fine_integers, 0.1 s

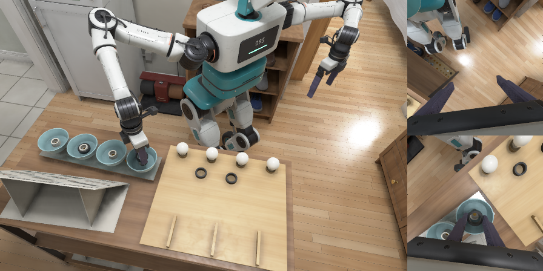R 146 -555 103, 0 0 -100, 100 -10 0, 44. L 344 250 163, 0 0 -100, 0 100 0, 128. Base. Camera 695 -714 935, -46 39 -79, 61 79 3
14594,-55520,10296,23234,21106,31,4388,34428,24995,16263,-23,31415,-18,12800,0,0,0

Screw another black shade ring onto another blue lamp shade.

14447,-55471,9640,23253,21112,-6,3396,34421,24997,16254,-23,31414,-15,12800,-2,-5,0
